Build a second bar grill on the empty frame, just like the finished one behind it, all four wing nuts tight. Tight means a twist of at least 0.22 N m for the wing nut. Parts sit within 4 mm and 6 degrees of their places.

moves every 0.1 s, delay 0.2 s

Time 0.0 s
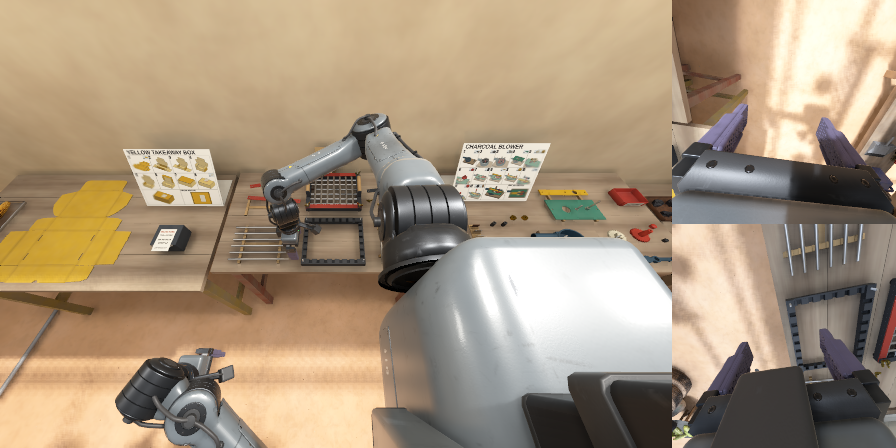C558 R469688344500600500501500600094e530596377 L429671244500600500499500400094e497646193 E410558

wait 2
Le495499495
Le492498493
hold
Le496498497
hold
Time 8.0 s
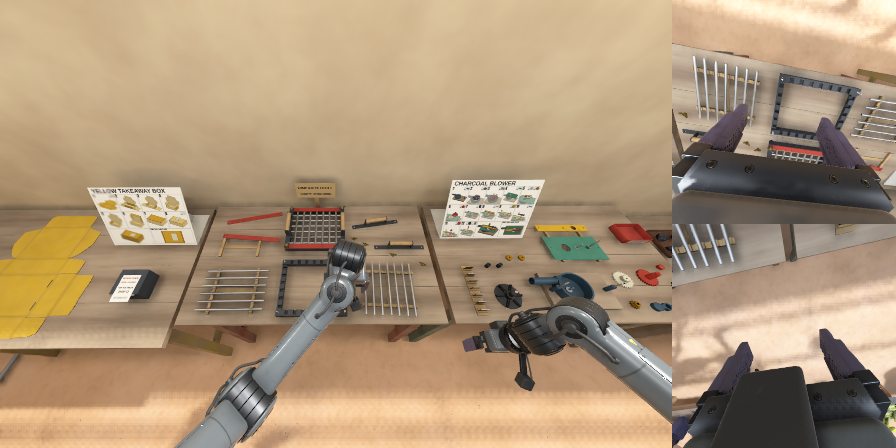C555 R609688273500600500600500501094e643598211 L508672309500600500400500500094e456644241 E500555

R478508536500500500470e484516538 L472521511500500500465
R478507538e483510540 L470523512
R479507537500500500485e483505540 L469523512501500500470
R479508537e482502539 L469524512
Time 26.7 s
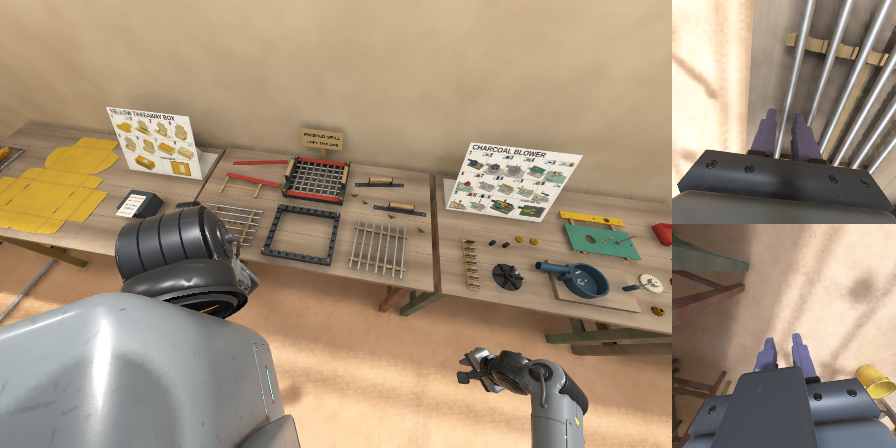C560 R600711241500600500538500408024e563612185 L371717353500600500516500599024e429652290 E568560

hold
hold
L500500500500500500476
hold
hold
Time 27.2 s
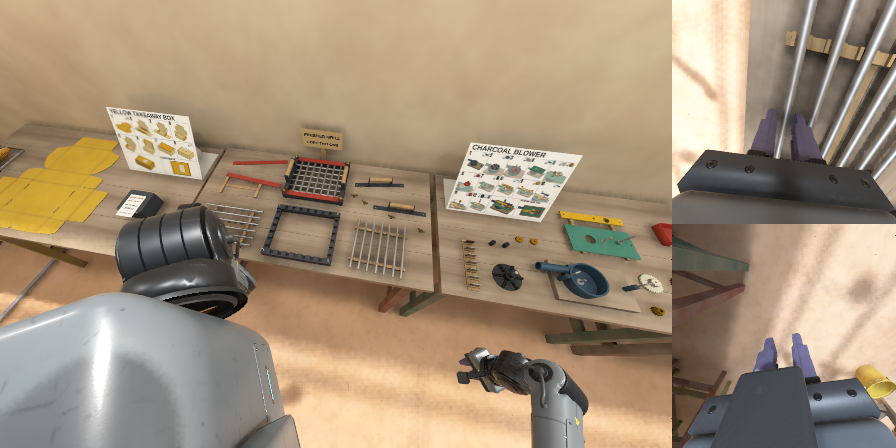C560 R600711241500600500538500408024e563612185 L371719353500600500516500599024e427652289 E568560

hold
hold
hold
hold
hold
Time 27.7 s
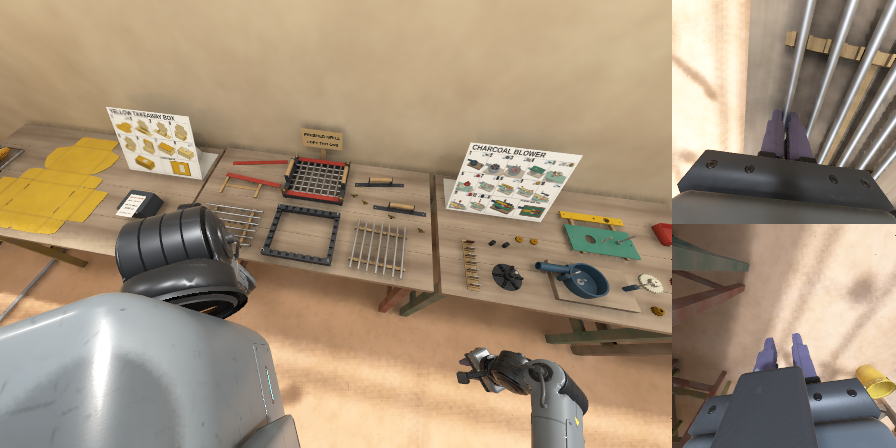C560 R600711241500600500538500408024e563612185 L371719353500600500516500599009e427652289 E568560

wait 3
Le490498500
Le482496501
Le480495500
Le478493499
Le476492498
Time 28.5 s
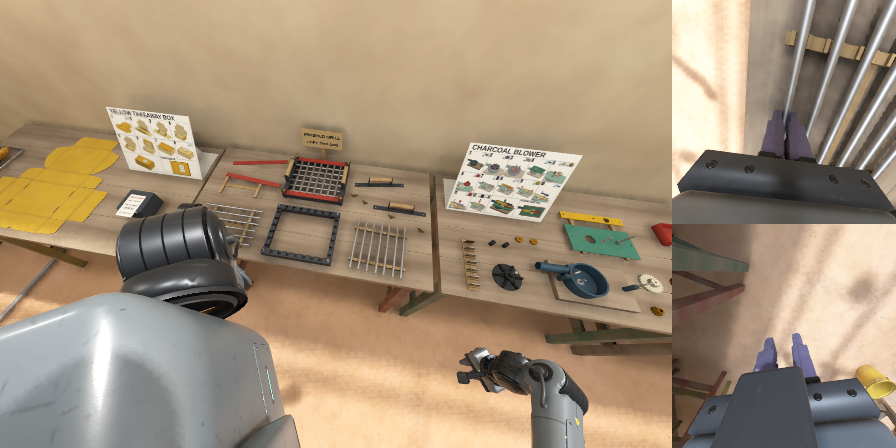C560 R600711241500600500538500408024e563612185 L371719353500600500516500599009e423651289 E568560

Le474490496
L499499500e471489494
Le469487493
Le469485493
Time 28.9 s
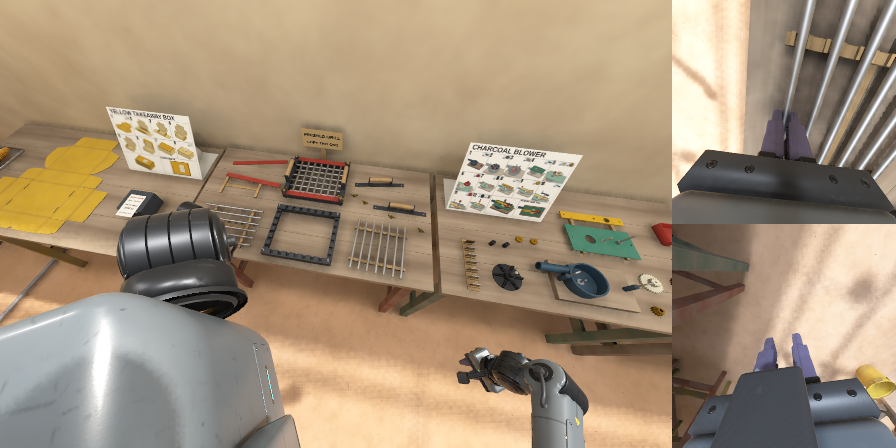C560 R600711241500600500538500408024e563612185 L371719353500600500516500599009e413647288 E568560

Le469482493
Le469480494
Le470479495
Le470477497
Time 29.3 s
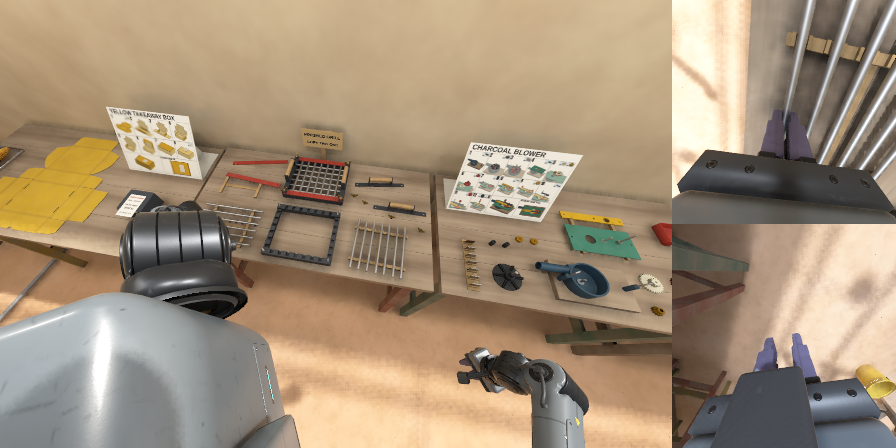C560 R600711241500600500538500408024e563612185 L371719353500600500516500599009e400641285 E568560

Le471475499
Le473473502
L500496500e479478502
L500492500e487486500
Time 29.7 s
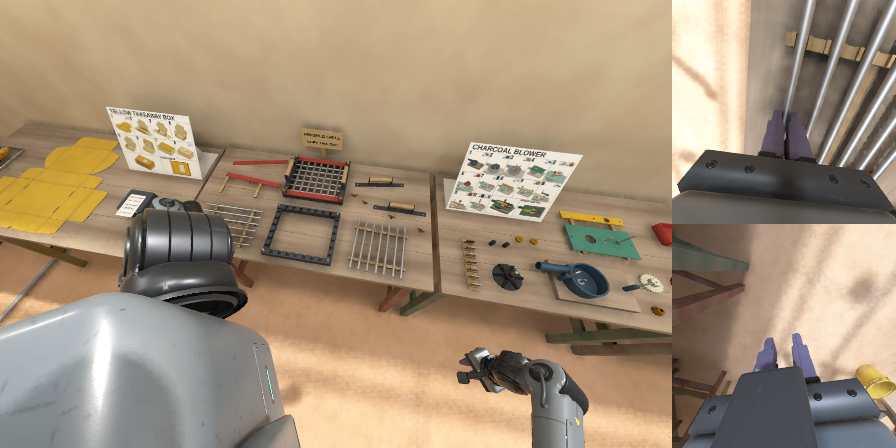C560 R600711241500600500538500408024e563612185 L371719353500600500516500599009e387631284 E568560

L501485500e492491498
L501477500
L502475499
L506476498
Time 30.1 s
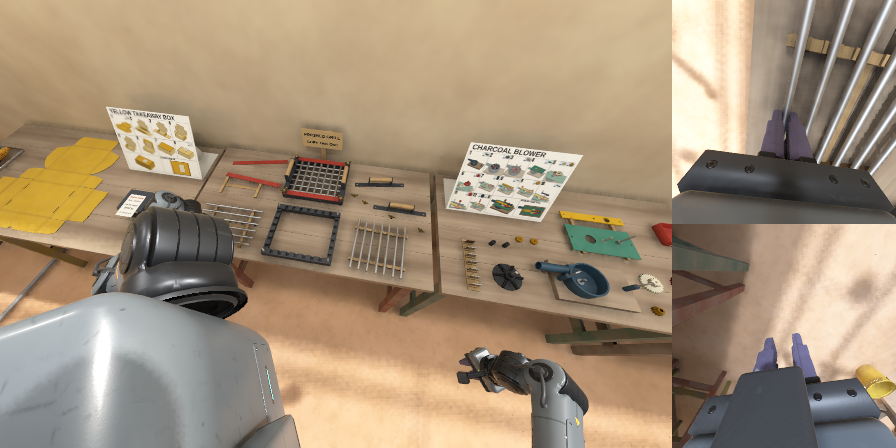C560 R600711240500600500538500408024e563612185 L371715353500600500516500599009e380624284 E568560

L517482497e491489496
L530489497e490486498
L540495495e490486500
L545499494e495493501
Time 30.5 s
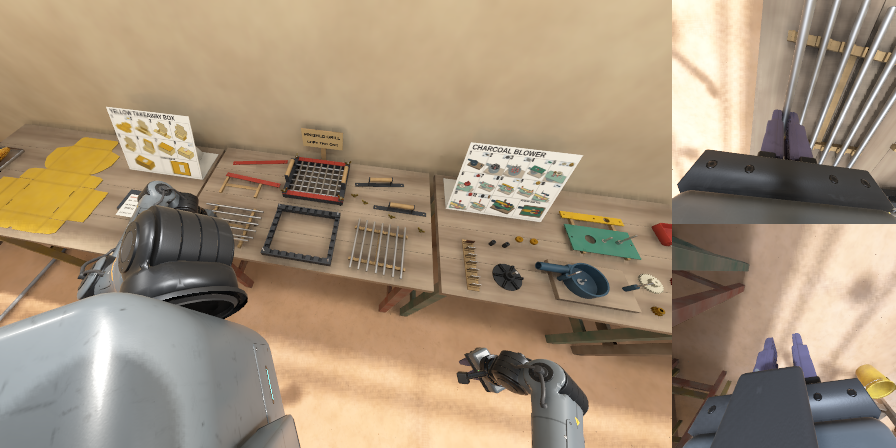C560 R600711241500600500538500408024e563612185 L374706352500600500516500599009e377620281 E568560

L547500493e500500503
L548500493e500499507
L547500493e500498511
L545500493e499497515
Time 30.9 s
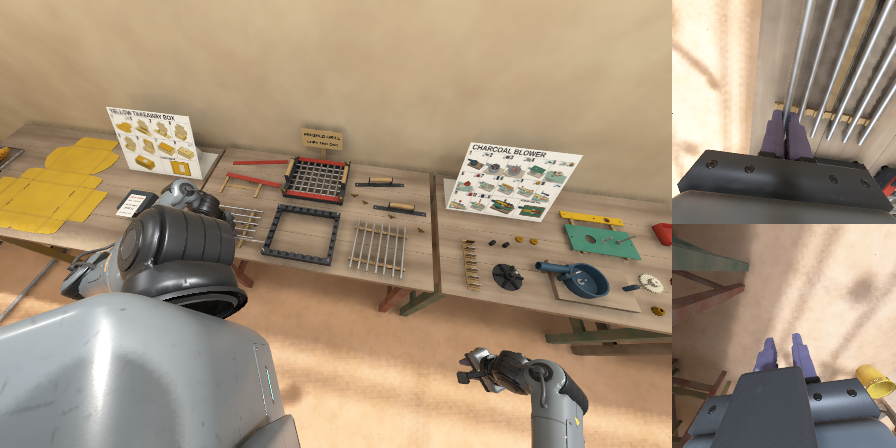C560 R600711241500600500538500408024e563612185 L393704349500600500516500599009e375617282 E568560

L547500493e503502516
L548500492e504501521
L549500492e504498529
L547499494e506496535
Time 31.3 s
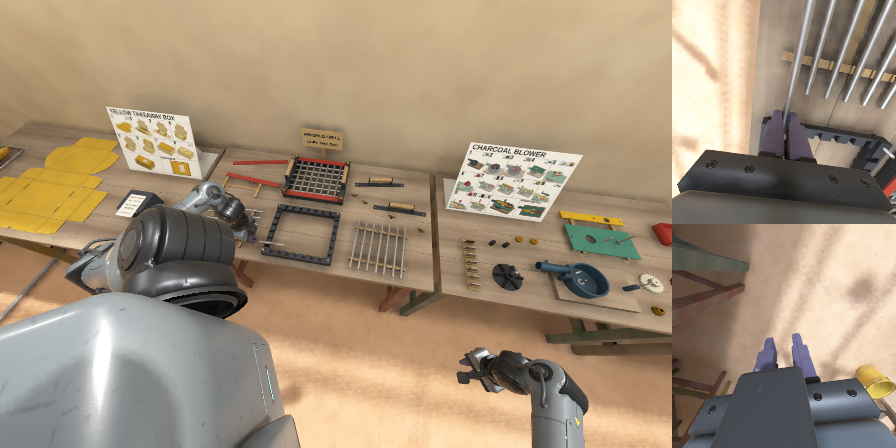C560 R600711241500600500538500408024e563612185 L414705346500600500516500599009e375617288 E568560

L547498495e509494541
L548499495e514495543
L545499494e517495544
L540500494e519493544
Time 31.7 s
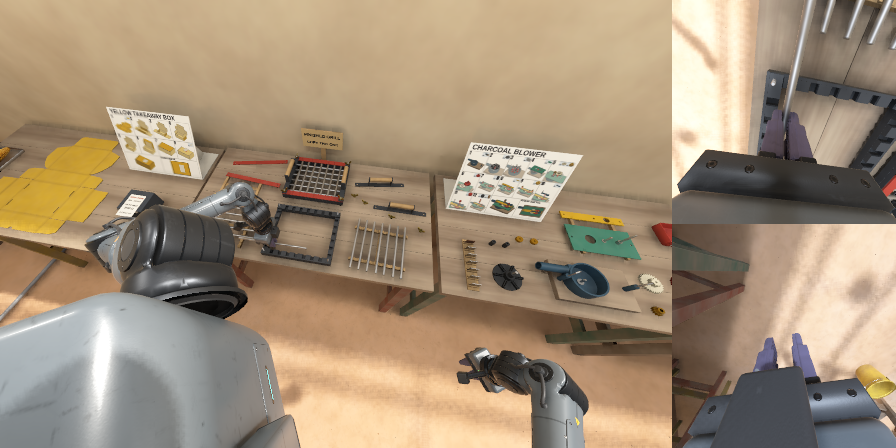C560 R600711241501600500538500408024e563612185 L433705344500600500516500599009e378615303 E568560

L531504495e518497532
L521509497e515505515
L511515498
L504518499
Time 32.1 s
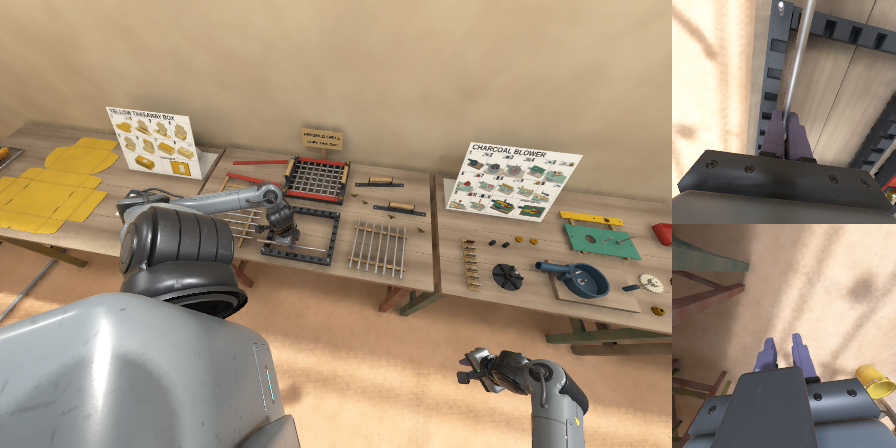C560 R600711241501600500538500408024e563612185 L453705341500600500516500599009e386613320 E568560

L501516500
L500511501
L500506501
hold
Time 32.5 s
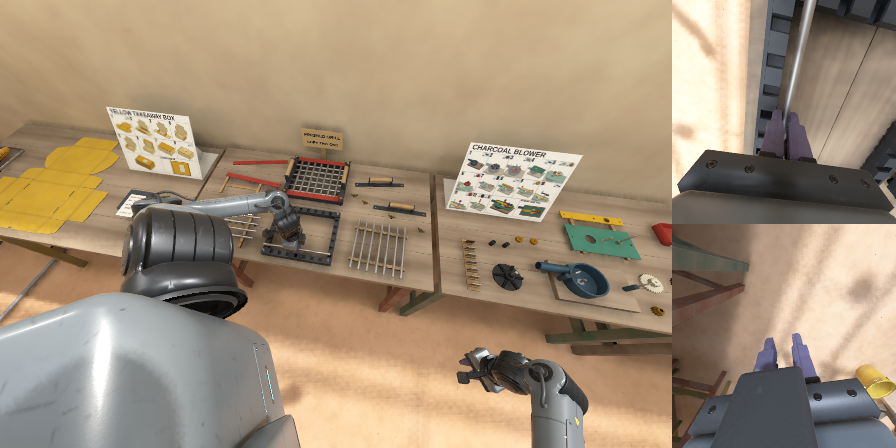C560 R600711241500600500538500408024e563612185 L456713341500600500516500599009e389617320 E568560

hold
L501501502
L501498504
L502495509
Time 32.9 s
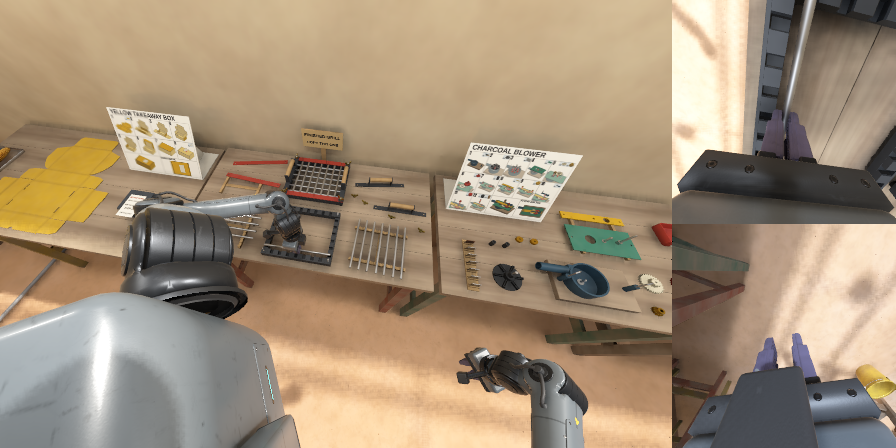C560 R600711241500600500538500408024e563612185 L456713341500600499516501599009e390618320 E568560

L502494513
L502496519
L503498523
L504499524
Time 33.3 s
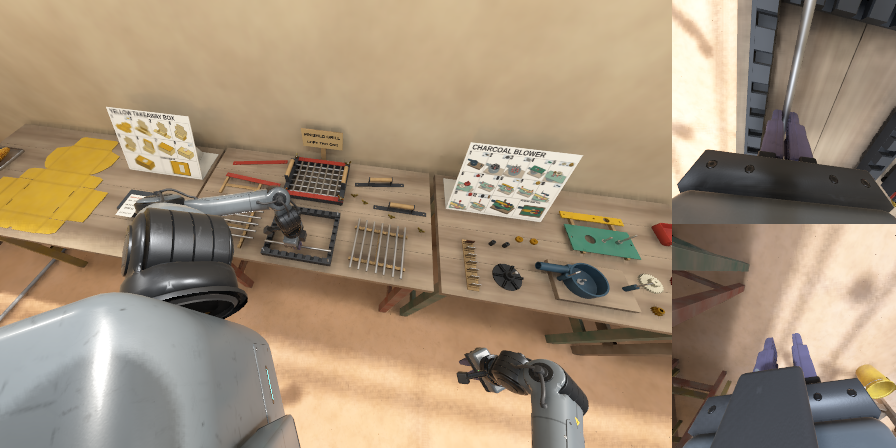C560 R600711241500600500538500408024e563612185 L456712345500600500516500599009e390617322 E568560

L504500523
L504503518
L503506512
L502507507
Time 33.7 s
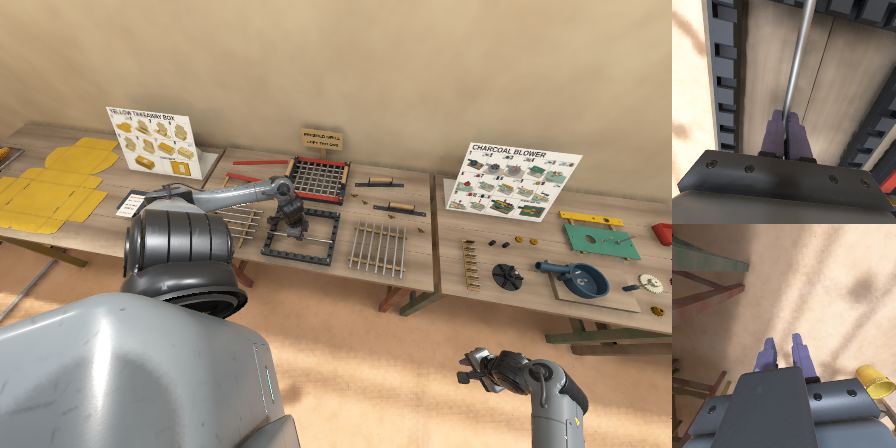C560 R600711241501600500538500408024e563612185 L458712355500600500516500599009e394617327 E568560

L501507503
hold
hold
hold
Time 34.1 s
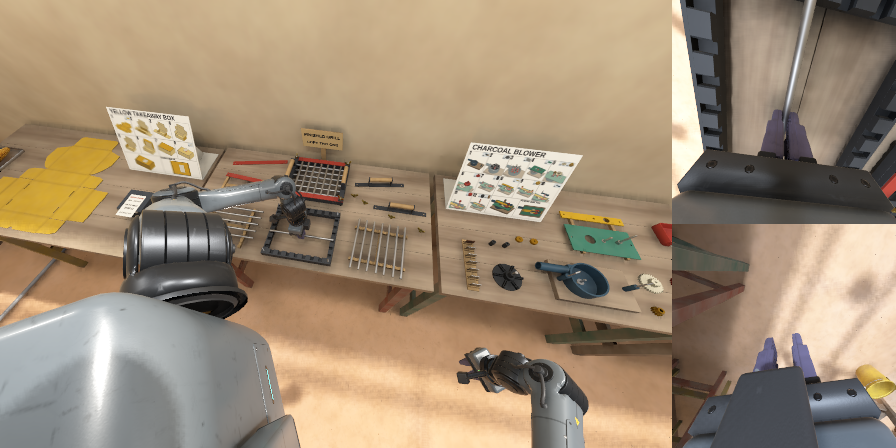C560 R600711241501600500538500408024e563612185 L459715358500600500516500599009e397618328 E568560

L500500500
L500502500
L500504500500501500500
L500505500
L500504500
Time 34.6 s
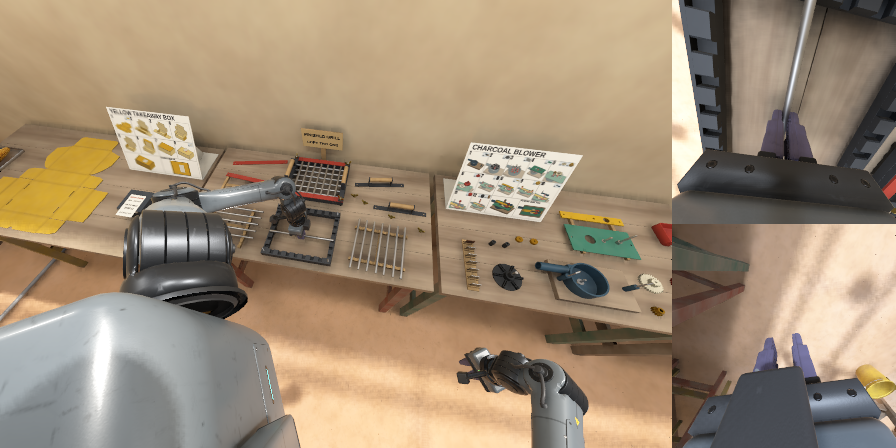C560 R600711241500600500538500408024e563612185 L459716358500600500516500599009e397618328 E568560

L500504500
L500503500
L500502500
L500502500
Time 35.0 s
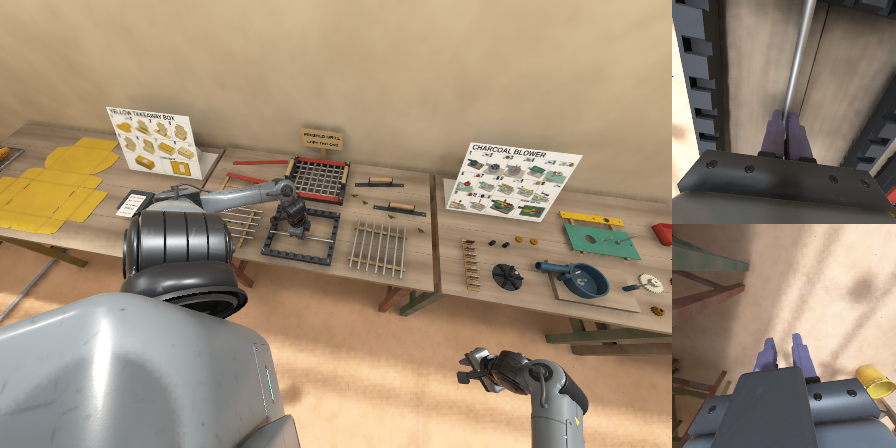C560 R600711241500600500538500408024e563612185 L459718358500600500517500599009e398619328 E568560

L500502500
L500499500
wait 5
L500500500500500500515
L500500500500500500511
hold
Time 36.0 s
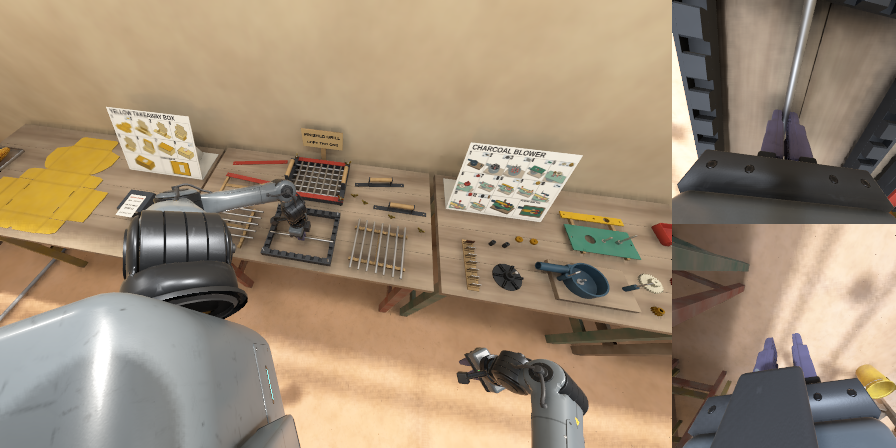C560 R600711241500600500538500408024e563612185 L459718358500600500517500599009e398619328 E568560

hold
hold
hold
hold
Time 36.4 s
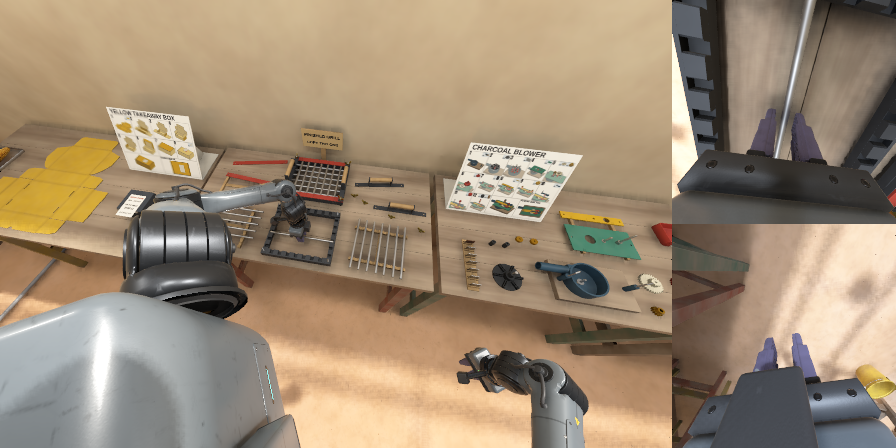C560 R600711241500600500538500408024e563612185 L459718358500600500517500599022e398619328 E568560

hold
L500498500
L500494500
L500486500500500500504
L500477500
L497472501e491483507
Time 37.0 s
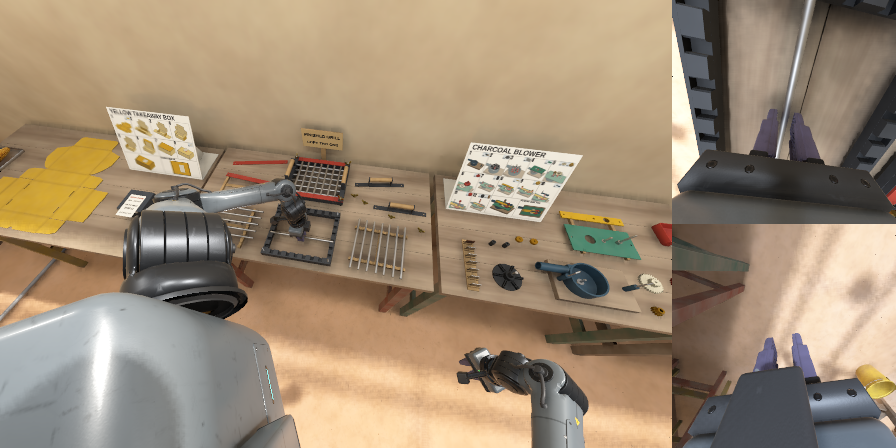C560 R600711241500600500538500408024e563612185 L459717357500600500517500599020e397619328 E568560

L490473501e487474510
L479478501500500500500e482474502
L466488501
L457496501
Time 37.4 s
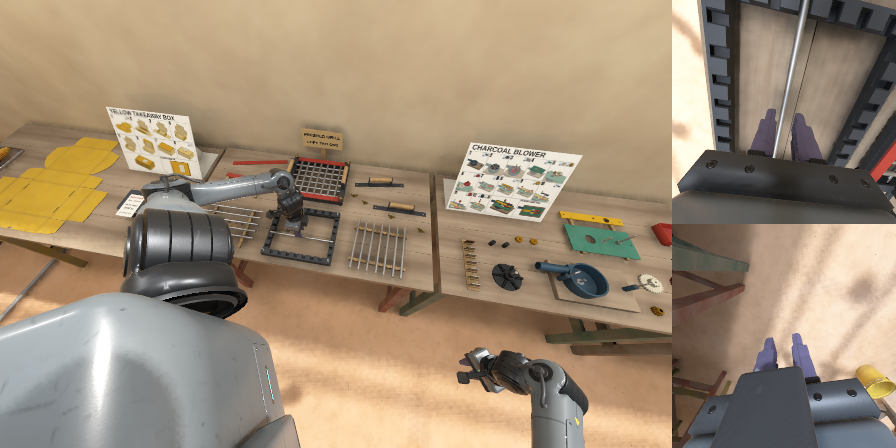C560 R600711241500600500538500408024e563612185 L457706358500600500517500599024e393611331 E568560

L453500502
L452500504500500500503e476500467
L452500503e479503464
L452500501e482502466
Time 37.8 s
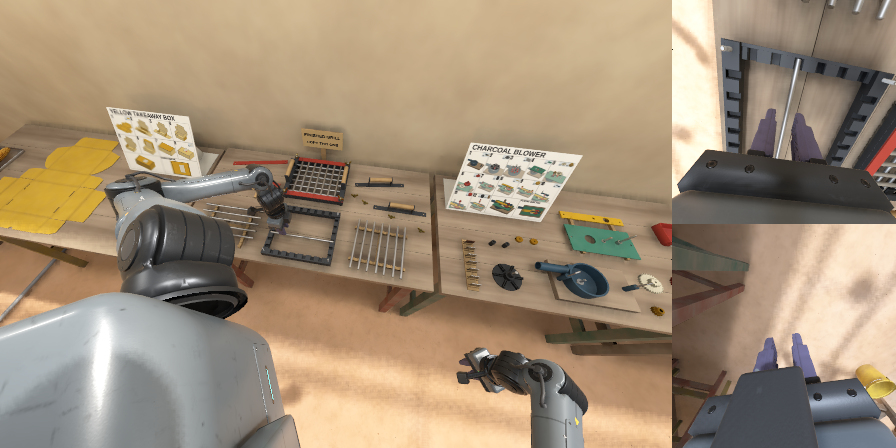C560 R600712241500600500538500408024e563612185 L440703358500600500517500599024e382604323 E568560

L451500504e487506467
L452501504501499501503e490505470
L452501502501499501503e493505472
L451501501500500500496e493501476
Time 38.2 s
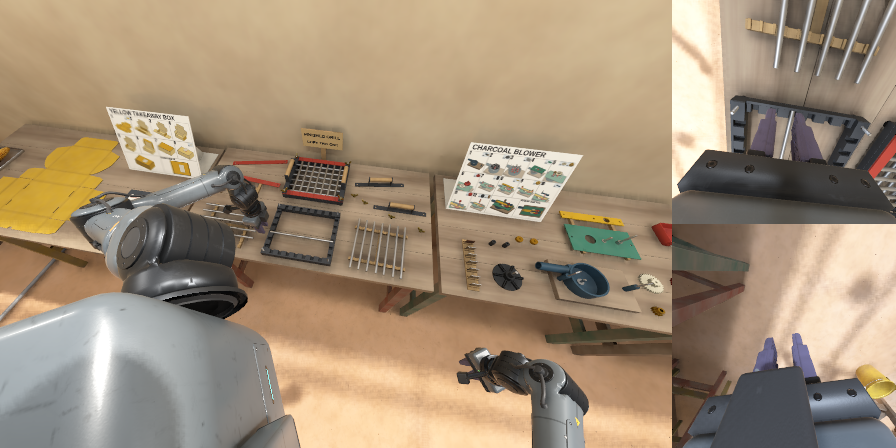C560 R600711241500600500538500408024e563612185 L418702360501600500517500599024e375606308 E568560

L451501501500500500500e494501480
L451500502e497502483
L451500502500500500507e496498489
L455501502e497497494
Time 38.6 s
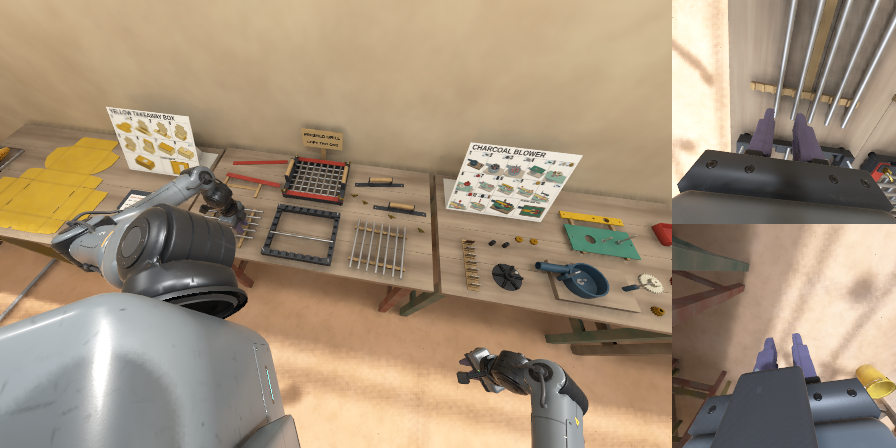C560 R600711241500600500538500408024e563612185 L396703360500600500516500599027e371607297 E568560

L462503503e501505495
L473509501e503507498
L484516500e504506501
L491517500
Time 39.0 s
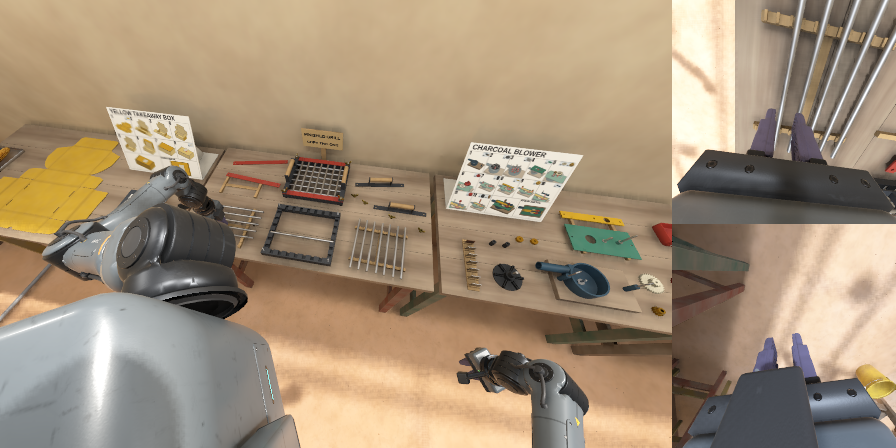C560 R600711241500600500538500408024e563612185 L377703361501600500517500599024e371607293 E568560

L496514501
L499510500
hold
hold
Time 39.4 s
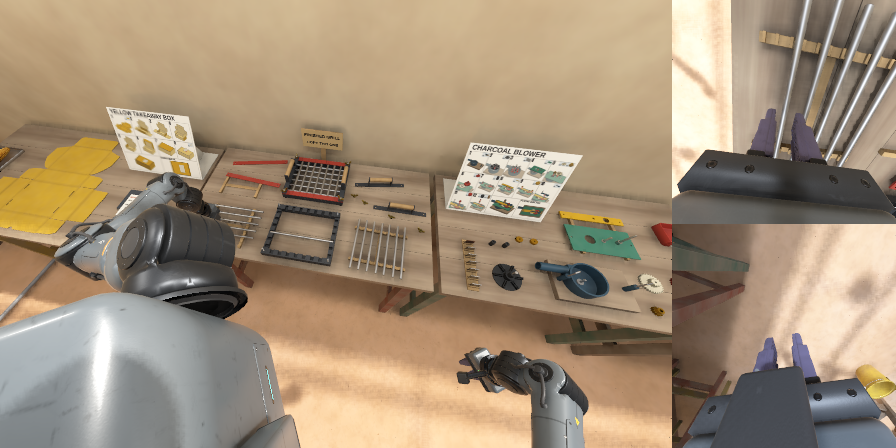C560 R600711241501600500538500408024e563612185 L372710361501600500517500599024e373610295 E568560

hold
L499503501
L499506502e505508500
L499508501500499501500e507512500
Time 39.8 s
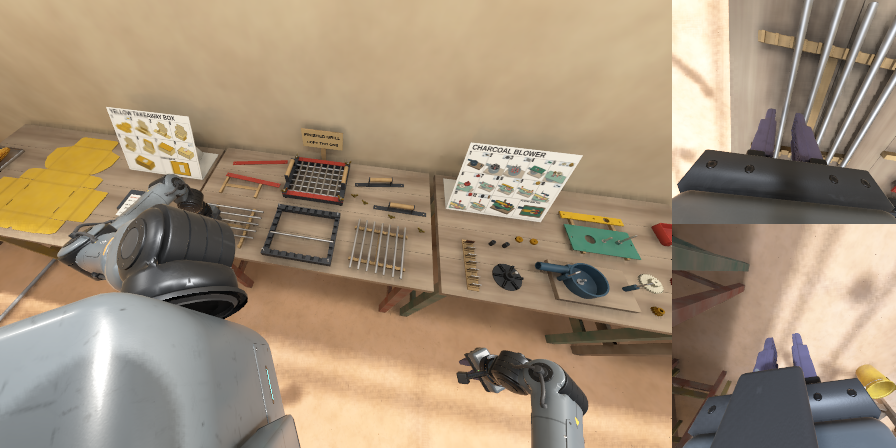C560 R600711241500600500538500408024e563612185 L372711361500600500516499599024e373610295 E568560

L499510500e507511500
L499511500
L500509500
L500507500
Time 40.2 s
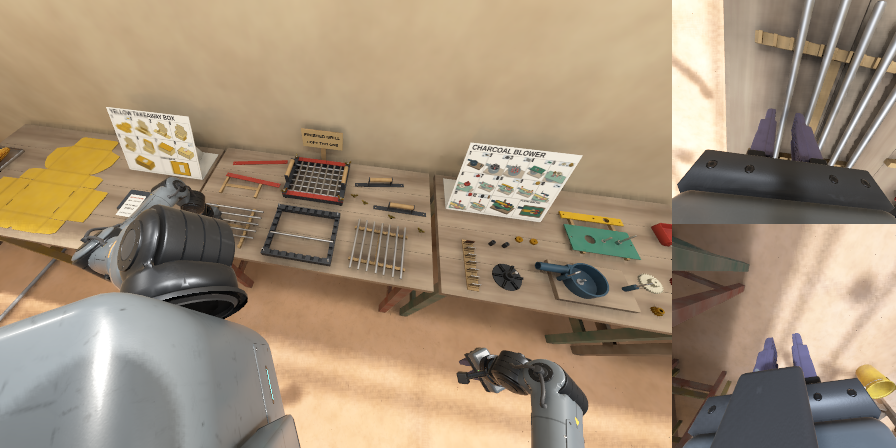C560 R600711241501600500538500408024e563612185 L371715362500600500516500599024e375614295 E568560

L500506500
hold
hold
L500500500500500500476
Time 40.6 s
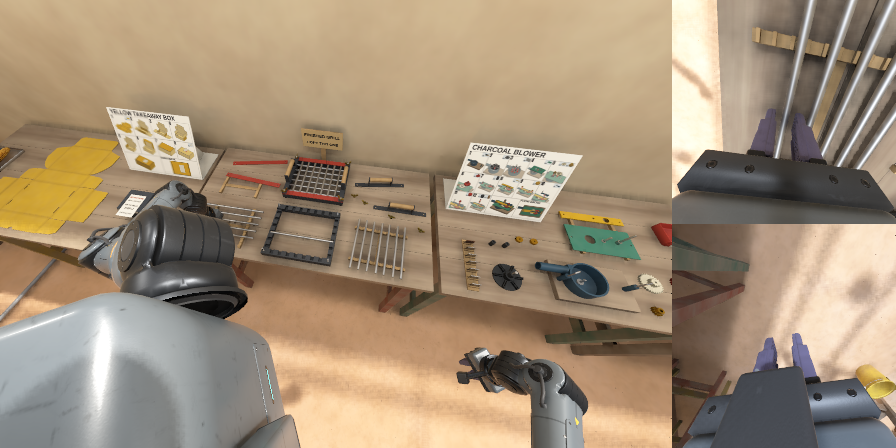C560 R600711241500600500538500408024e563612185 L371719361499600500516500599024e377616296 E568560

L500500500
hold
hold
hold
hold
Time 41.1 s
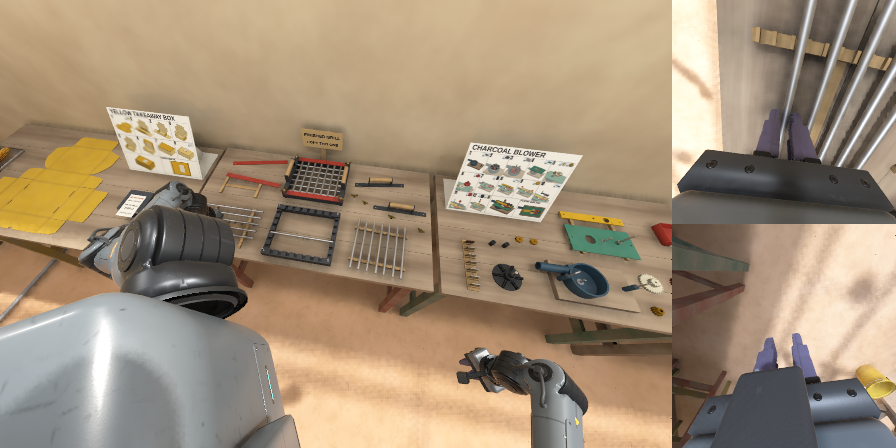C560 R600711241500600500538500408024e563612185 L371719362499600500516500599010e377616296 E568560

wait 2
L500495500
L500490500
L499482501
L500476501
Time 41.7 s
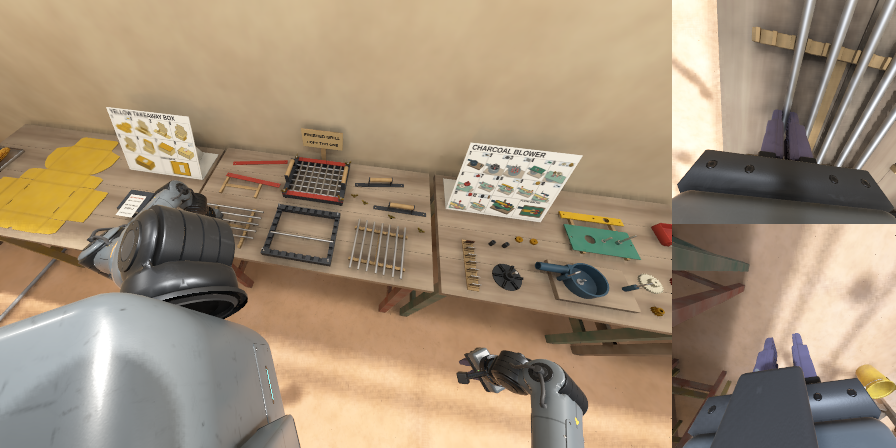C560 R600711241500600500538500408024e563612185 L371718361499600500516500599009e376616296 E568560

L504474499499500500500
L511477497498500500500
L523486494495501501500
L535494492491501501500
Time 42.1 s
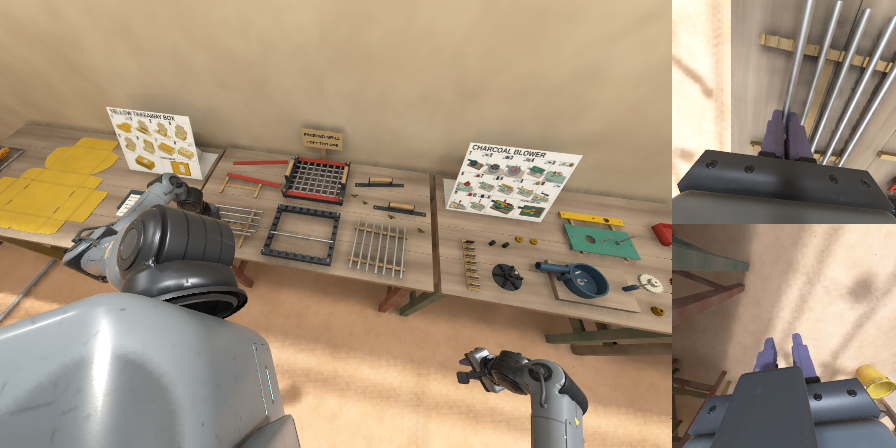C560 R600711241500600500538500408024e563612185 L372709361499600500515500599009e373612294 E568560

L544497491489500501500e506498527
L547498490489500502500e504488535
L547499488488500502500e505482541
L547500488488500501500e511482545
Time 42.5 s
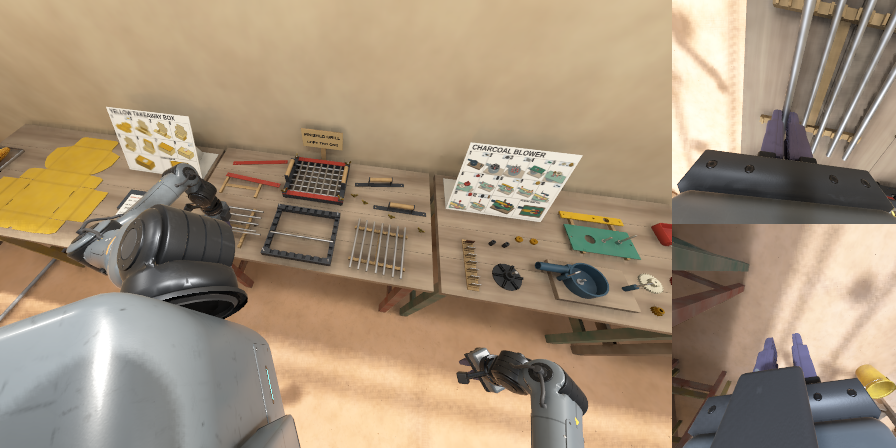C560 R600711241501600500538500408024e563612185 L383705359498600491516509598009e374611299 E568560

L547500488488500501500e517482548
L548500489488500502500e522483549
L547500488488501502500e528485549
L547500487488501501500e534485548
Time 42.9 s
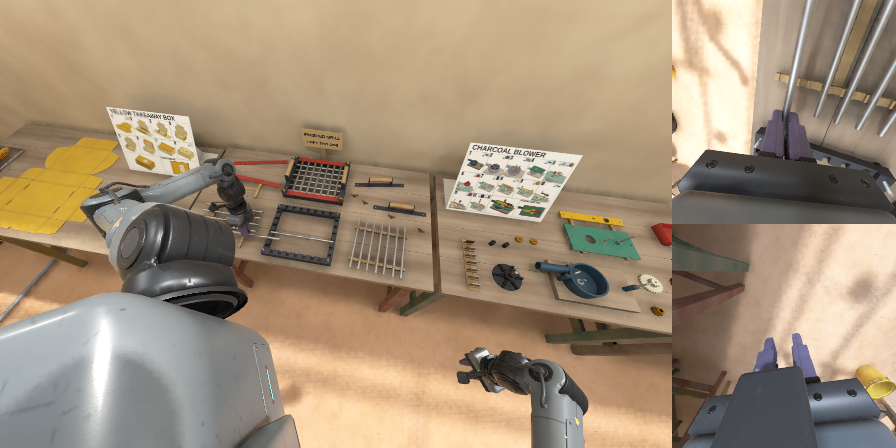C560 R600711241501600500538500408024e563612185 L407705353495596472515528595009e379603318 E568560

L548500487489500501500e540485546
L547499488489500502500e544488542
L540499491490500502500e542492534
L533499493492500501500e535498523
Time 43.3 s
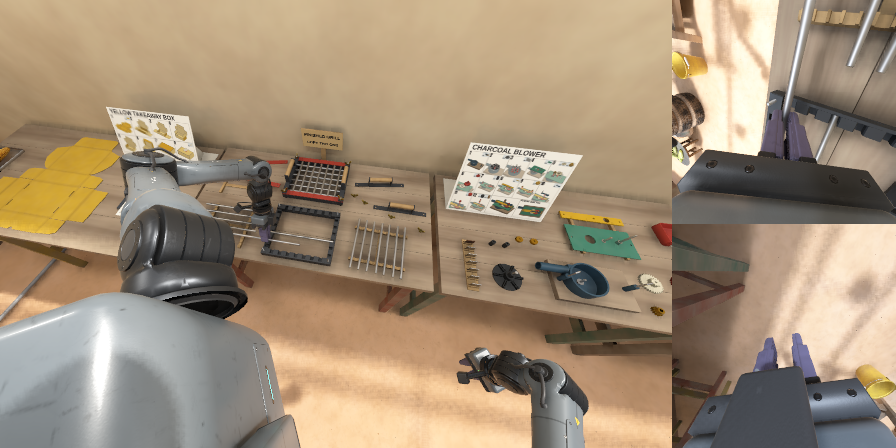C560 R600711241501600500538500408024e563612185 L425705348492590458515543589009e393597339 E568560

L530499494493499501500e530507513
L531500494492500501500e527520505
L533502493492500501500e529527502
L528505493494500501500e527522502
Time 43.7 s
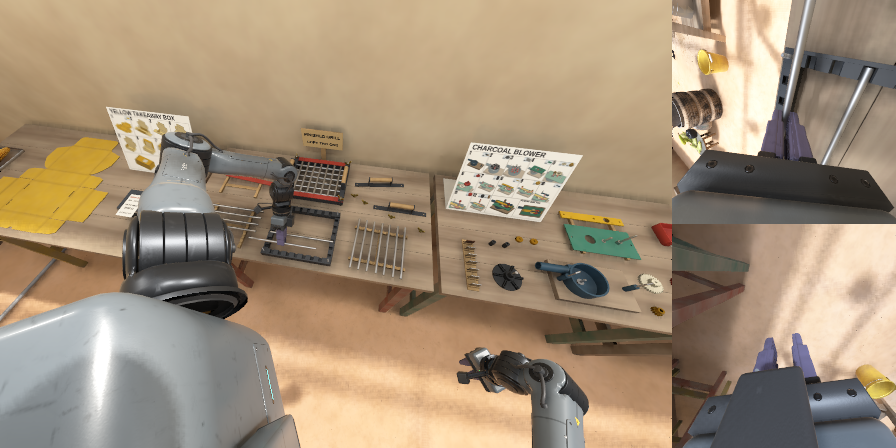C560 R600711241501600500538500408024e563612185 L441705344490583446514555582009e409597350 E568560

L519509496496500500500e524514502
L509514498498500500500e518511501
L503516500e513508500
L500515500e509506500
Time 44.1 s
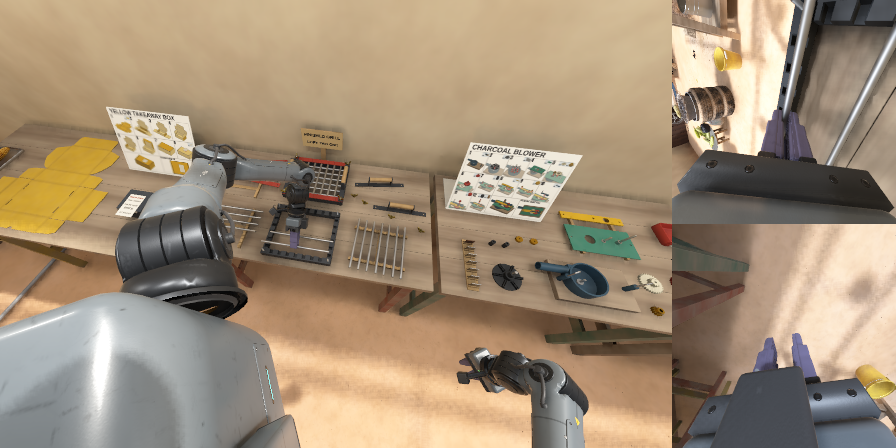C560 R600711241501600500538500408024e563612185 L455707341489577437513564576009e420606350 E568560

L499511500e507504500
L499506500e504503500
Le501501500
hold
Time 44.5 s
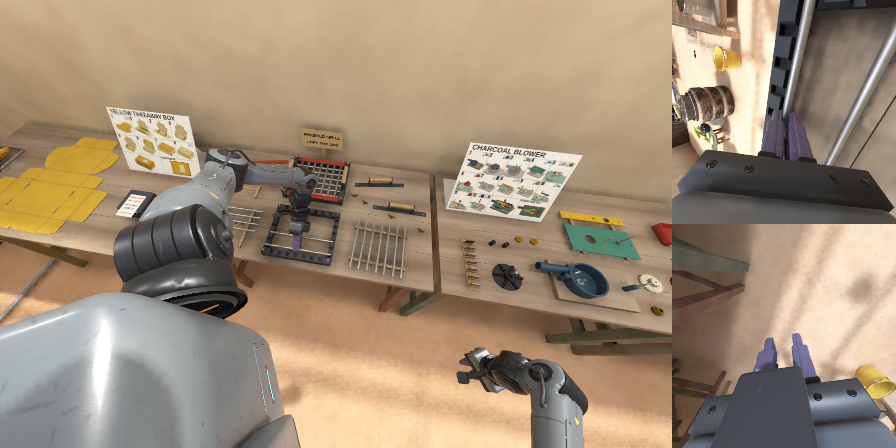C560 R600711241501600500538500408024e563612185 L455713341489577437513564576009e425609350 E568560

hold
L500500500
L501502500
L502503499e505501502
L501504499e505500502
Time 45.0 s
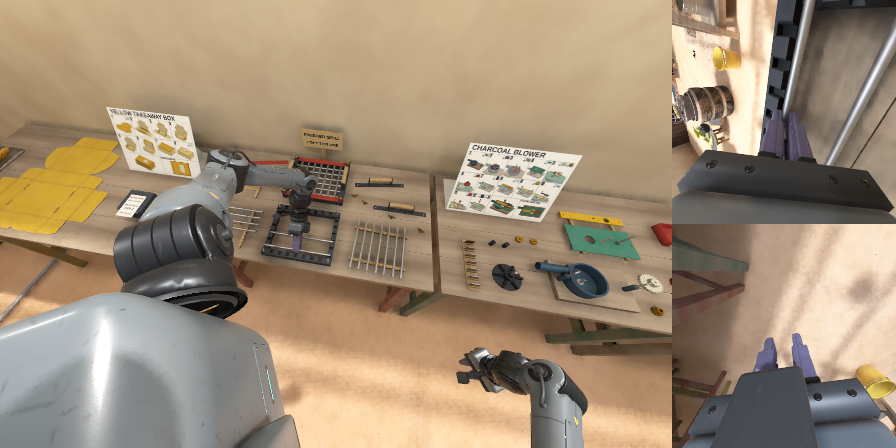C560 R600712241500600500538500408024e563612185 L455714341489577437513564576009e425610350 E568560

L500504500e504500502
L501504500e505501501
L501503500e504500501
L500500500
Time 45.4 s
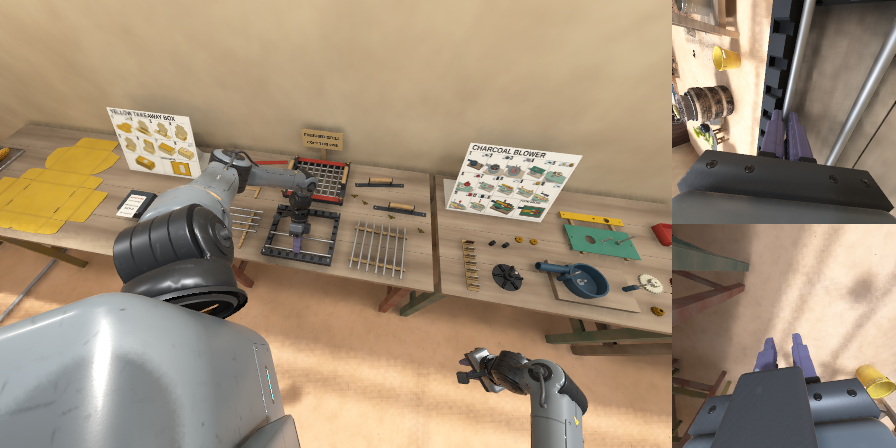C560 R600712241500600500538500408024e563612185 L455716340489577437513564576009e427610350 E568560

L500498499
hold
hold
hold
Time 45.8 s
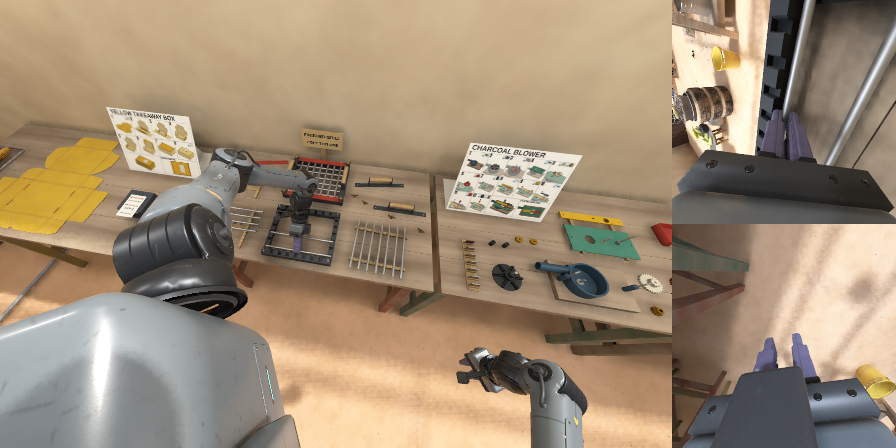C560 R600712241500600500538500408024e563612185 L456717341489577437513564576009e427609351 E568560

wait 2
L500501499499500500500
L500501499499499500500
L500502498
L500502498
L500503498e504499502
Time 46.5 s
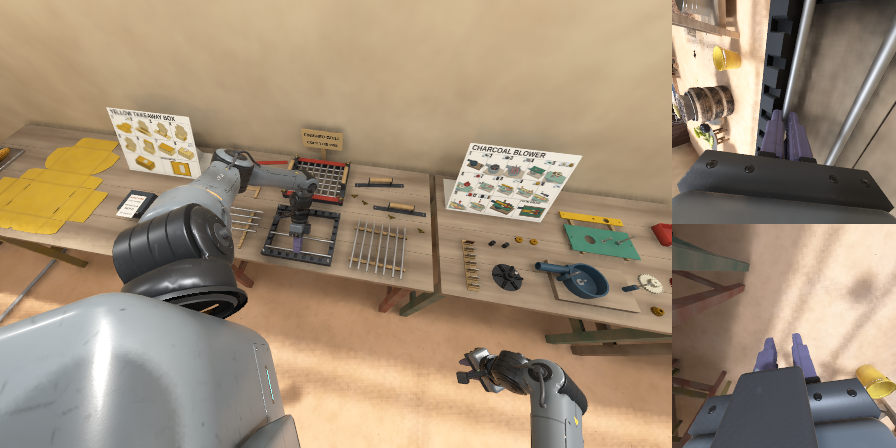C560 R600712241500600500538500408024e563612185 L455717340489577437513564575009e428610351 E568560

L500503498e505498503
L500502498e504499502
L500502498e503500501
L500503498e503500502
